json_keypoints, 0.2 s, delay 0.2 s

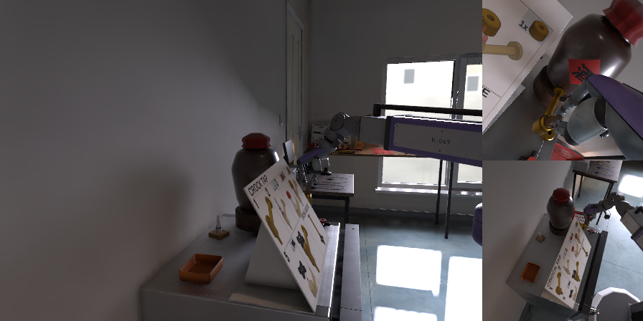R 489 -461 1042, 0 1 -100, 98 -21 0, 0, tips 14 39 121, 17 55 121, 7 32 75, -8 28 67, -16 30 58. Base. Camera 594 729 1324, 10 -98 -16, -99 -10 -2
{"arm": {"points": [488.7, -461.5, 1162.0, 479.1, -458.7, 1042.0, 498.6, -462.9, 1042.0], "thumb": [14.4, 38.7, 121.2], "index": [17.5, 55.1, 120.8], "middle": [6.7, 32.4, 75.1], "ring": [-7.8, 27.9, 67.3], "little": [-16.5, 30.3, 58.5]}, "base": [0.0, 0.0, 0.000]}

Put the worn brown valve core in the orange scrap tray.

{"arm": {"points": [495.6, -461.0, 1224.6, 486.0, -458.3, 1104.6, 505.6, -462.4, 1104.6], "thumb": [16.4, 52.4, 115.3], "index": [19.5, 40.5, 115.3], "middle": [6.7, 31.8, 71.0], "ring": [-7.8, 28.3, 63.9], "little": [-16.7, 30.7, 56.7]}}
